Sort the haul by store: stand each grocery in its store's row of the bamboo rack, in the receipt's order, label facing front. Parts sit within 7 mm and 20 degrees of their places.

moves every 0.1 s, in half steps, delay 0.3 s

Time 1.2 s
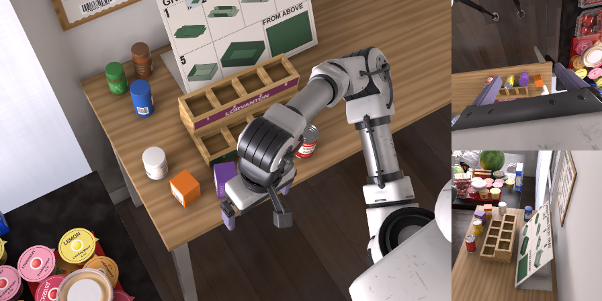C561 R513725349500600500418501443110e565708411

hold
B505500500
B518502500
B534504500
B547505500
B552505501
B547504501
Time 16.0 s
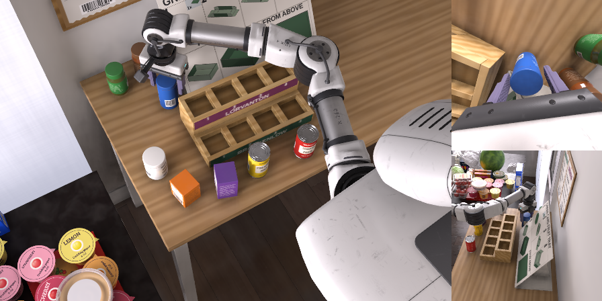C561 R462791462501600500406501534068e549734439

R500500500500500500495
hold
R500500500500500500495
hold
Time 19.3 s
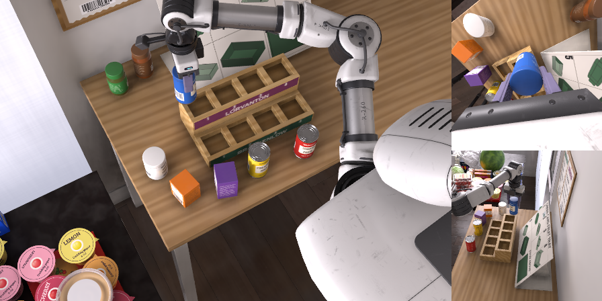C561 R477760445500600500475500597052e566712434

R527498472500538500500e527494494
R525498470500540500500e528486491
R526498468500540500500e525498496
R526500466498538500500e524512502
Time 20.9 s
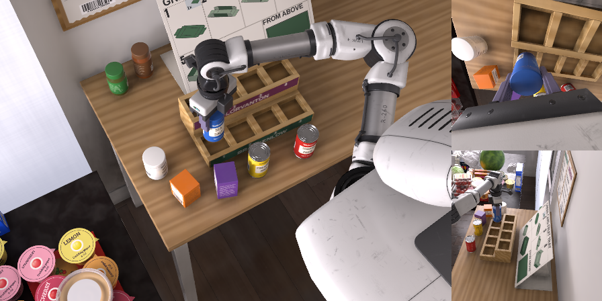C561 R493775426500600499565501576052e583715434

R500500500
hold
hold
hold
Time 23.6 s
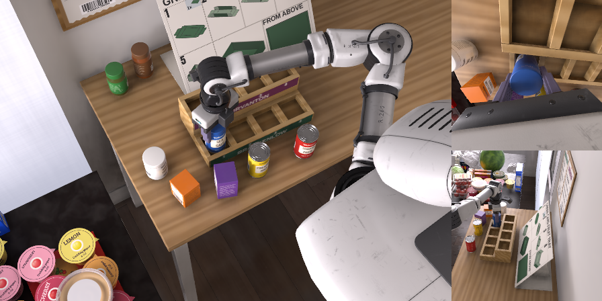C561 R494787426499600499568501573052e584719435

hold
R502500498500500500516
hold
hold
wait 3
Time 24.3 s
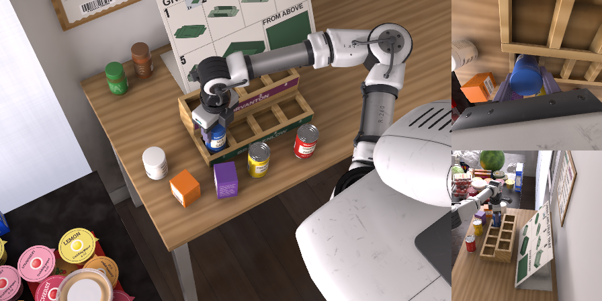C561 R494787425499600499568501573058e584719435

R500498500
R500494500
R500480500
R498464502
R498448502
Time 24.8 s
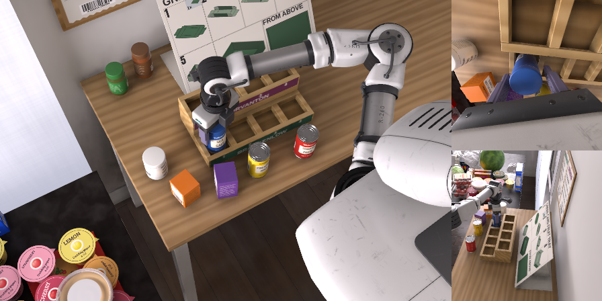C561 R494787425499600499568501573068e584719435

R498442500500498500500e501490496
R499448494500492500500e500498500
R502462486500484500503
R506478477500476500500
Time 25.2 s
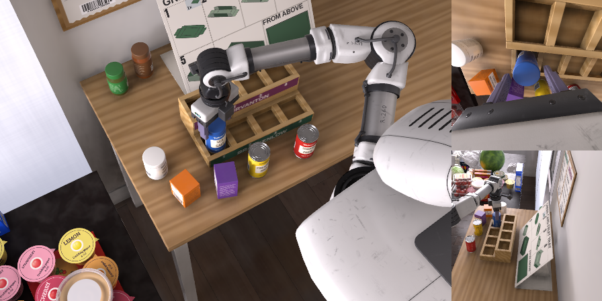C561 R494778426499600500568501573068e584716434

R508492467500470500504
R509500461500466500500
R509502461500464500500
R509500461500462500500
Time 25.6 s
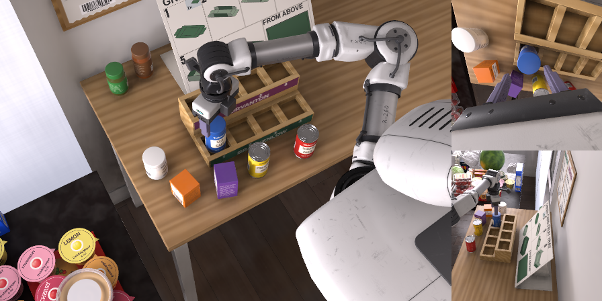C561 R495771422499600499558501582069e584716434

R508500463500462500503
R508500463500464500500
R508502465500464500500
R508502463500464500500
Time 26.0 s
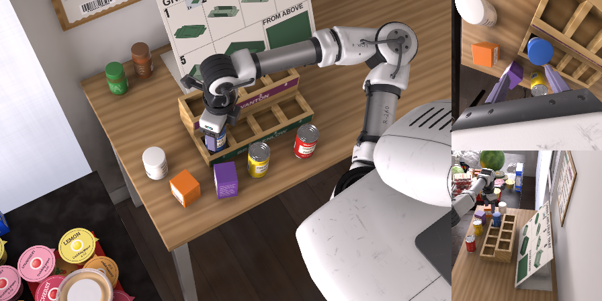C561 R496772414499600500535501594075e585717434

R509506461500464498503
R507514459498464498500
R505526458498466500500
R506530463500470500500
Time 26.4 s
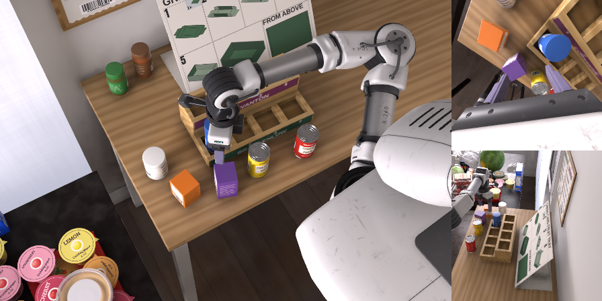C561 R498772407499600500510500600078e584719435

R505530468500476500500
R503520480500484500500
R501510492
R502502500500498500500
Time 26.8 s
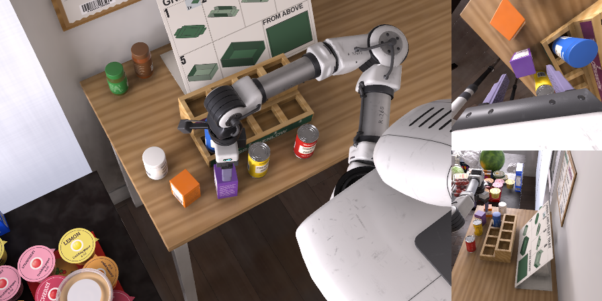C561 R499777398500600500486500599078e582722436

hold
R500500500
hold
hold
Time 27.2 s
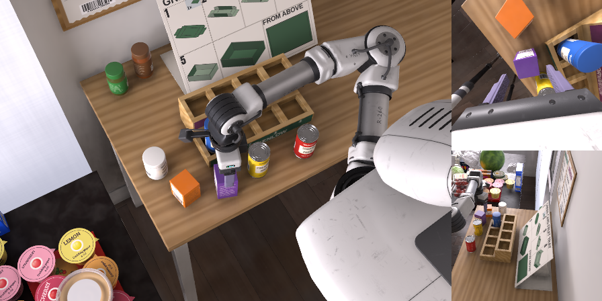C561 R500779397500600500481500598078e581723437

hold
R500504500
R498512500
R498524500500500500497
R500534502
R502540502e501528506
R502544502e501528506
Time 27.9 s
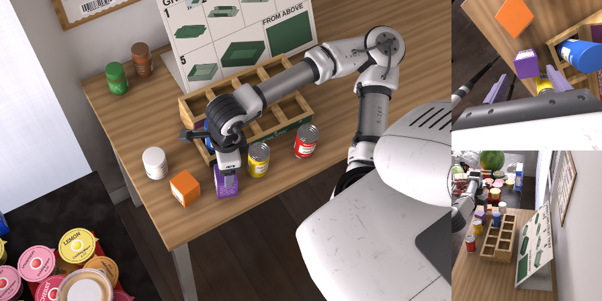C561 R499780397500600500481500598078e580724437

R501544504
R499538504
R500532502
R500520500
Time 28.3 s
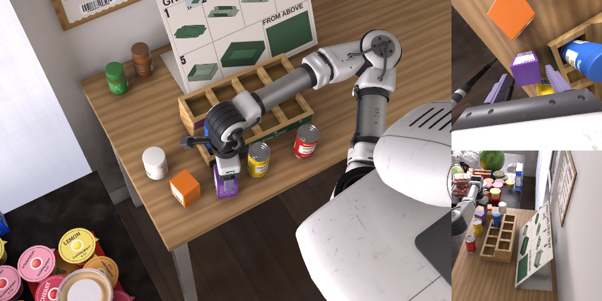C561 R500788397500600499481501598075e580728438

hold
hold
hold
R500500500500500500496
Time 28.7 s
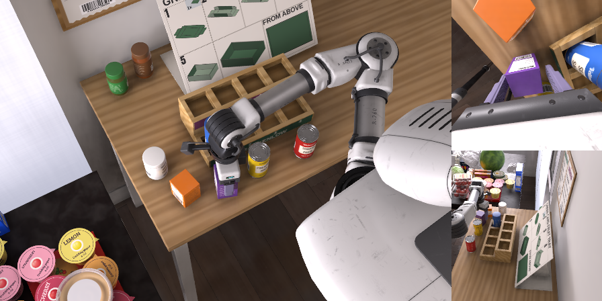C561 R500794398500600500481500598075e580731439

hold
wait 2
R500500500500500500496
hold
R500500500500500500496
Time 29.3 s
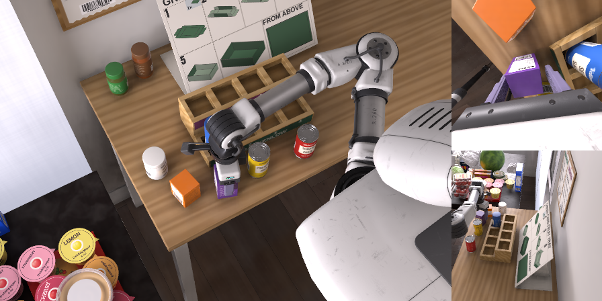C561 R500795398500600500481500598071e580731439

hold
R500500500500500500496
hold
R500500500500500500496
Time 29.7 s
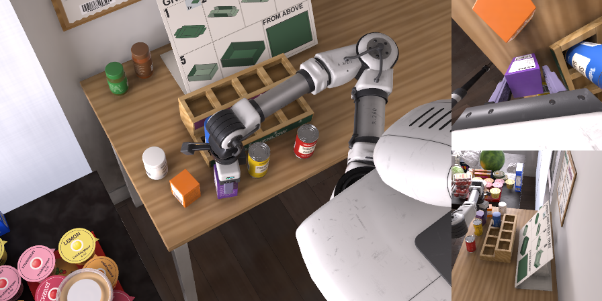C561 R500795398500600500481500598063e580731439

hold
R500500500500500500496
hold
R500500500500500500496
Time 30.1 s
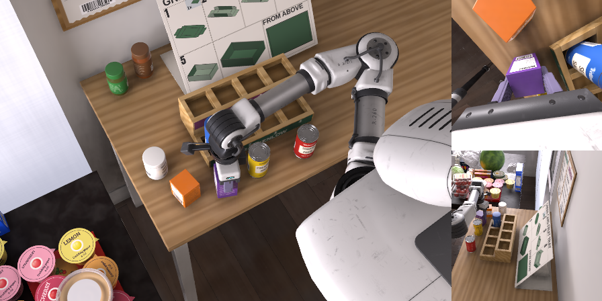C561 R500795398500600500481500598055e580731439

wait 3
R500498500
R500494500
R500478500
R500458500
R500442500500502500500
R502434502500506500500
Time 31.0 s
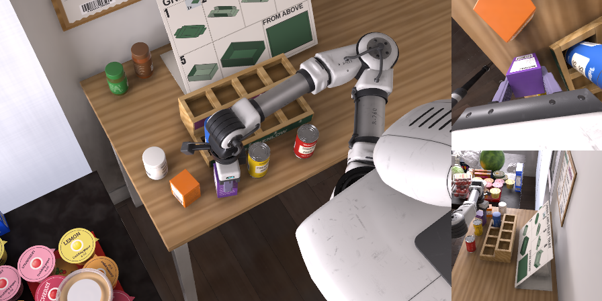C561 R500794398500600500481500598054e580731439

R504432503500512500500
R504430503500518500500
R503430505500522500500
R503430505500524500500
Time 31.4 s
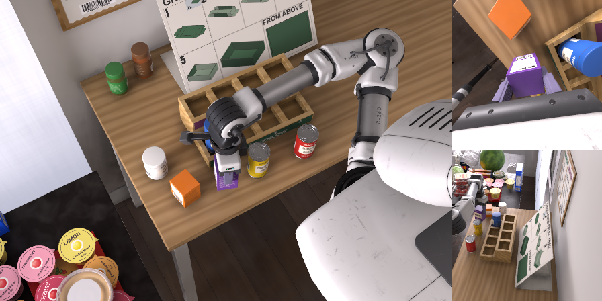C561 R500782398500600500484500599054e581726437

R505434509500526500500
R504442515500528500500
R506462527500530500500
R510480538500534500500
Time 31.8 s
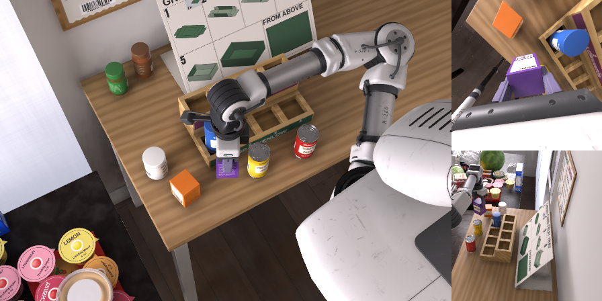C561 R501768399499600500500500600054e583718435

R515492545498536500500
R516498549500536500500
R514500549500536500500
R510500548500538500500
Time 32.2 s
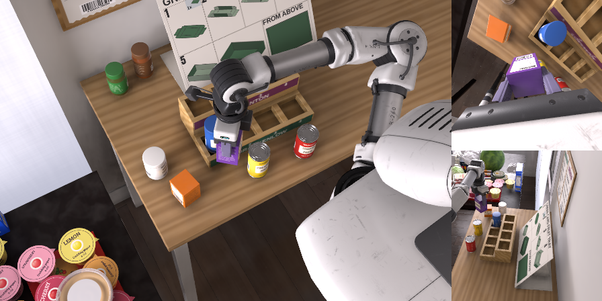C561 R502761405499600500523501597054e587713432

R512500549500538500500
R514502549502538498500
R514500549502536500500
R512500549500536500500e515500492
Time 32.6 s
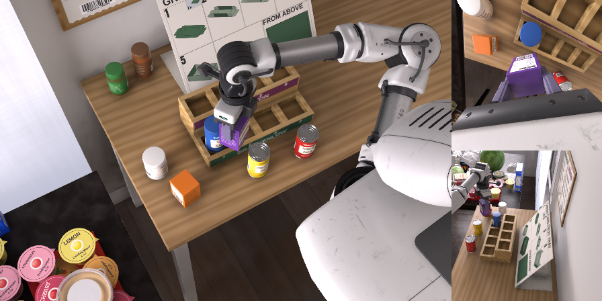C561 R505761415499600499547501588054e594712429

R512498551500538500500
R512498549500538500500
R513502545500534500500e512514502
R512512539500528500500e506536513
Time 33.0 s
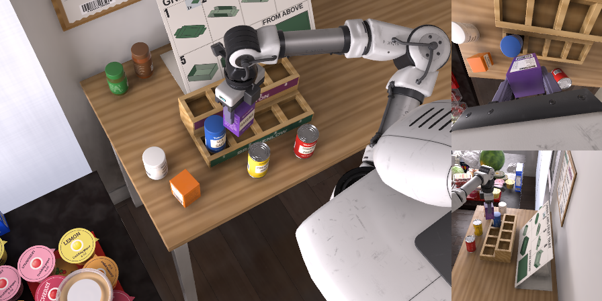C561 R508761425499600499569501573054e598711427

R508528524500520500500e506536513
R502540511500514500500e505524507
R502550500502508500500e505520505
R504556499500506500500
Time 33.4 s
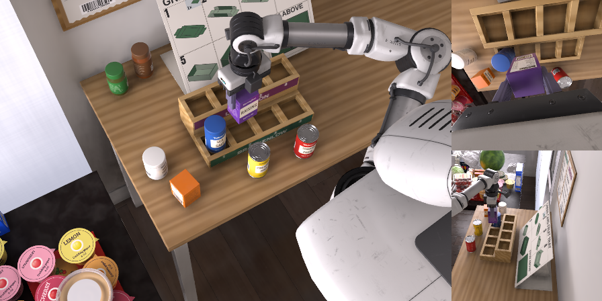C561 R510763434499600499583501555054e600714428

R502558498500504500500
R500556500500504500500
R498548498500504500500
R500538498500504500500
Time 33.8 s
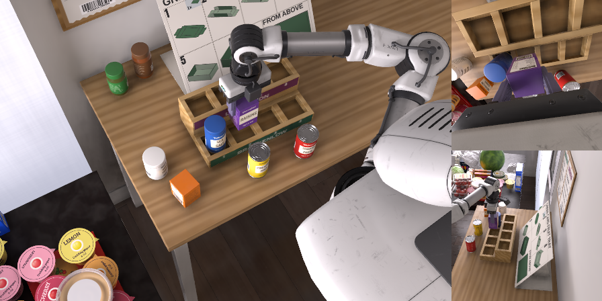C561 R511773434499600500587501550054e601719429

R500522498
R498508500
hold
R500500502
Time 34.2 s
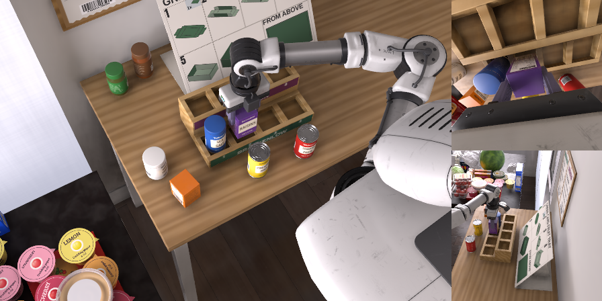C561 R511783434499600500588501547054e601723430

hold
hold
hold
hold
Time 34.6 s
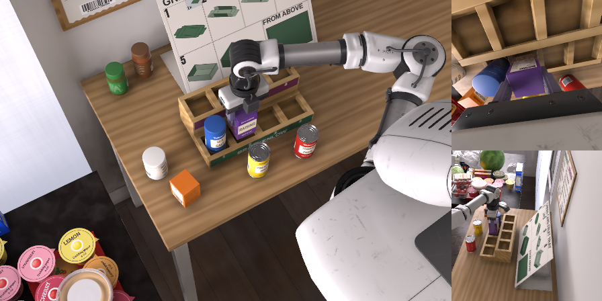C561 R511783434499600500588501548054e601724430

R500500500
R500504502
R499508504
R498510502
R498508500
R498510498
R500510498
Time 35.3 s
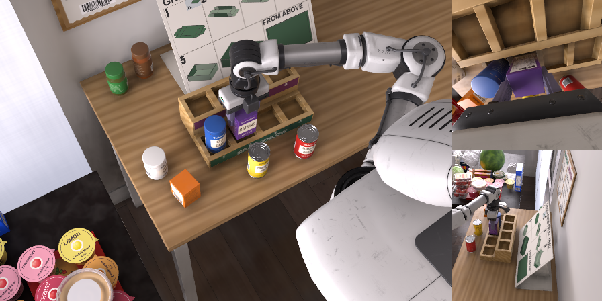C561 R511784435499600500588501547054e601724431

R500510500
R502510500
R502510500
R502508500
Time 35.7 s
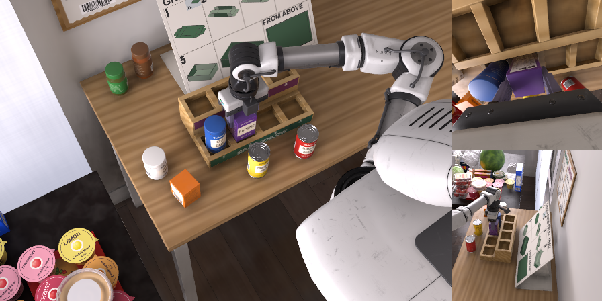C561 R510787434499600500588501548054e601725431

R500508500
R500510500
R498510500
R498510500
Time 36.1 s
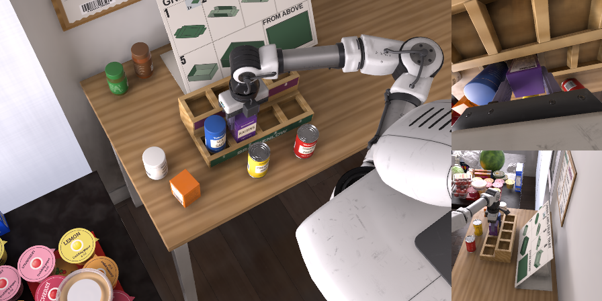C561 R511789434499600500588501548054e601726431

R500508502
R500498500
hold
hold
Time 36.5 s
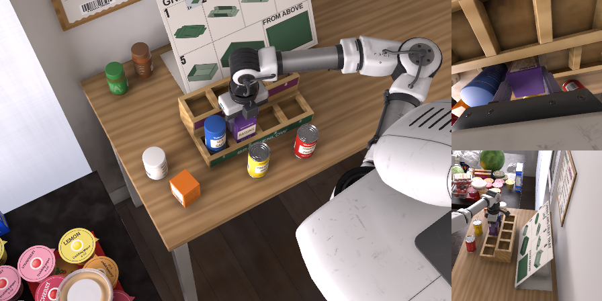C561 R510791434499600500588501548054e600727432

hold
hold
hold
R500500502500500500514
R500500500500500500507
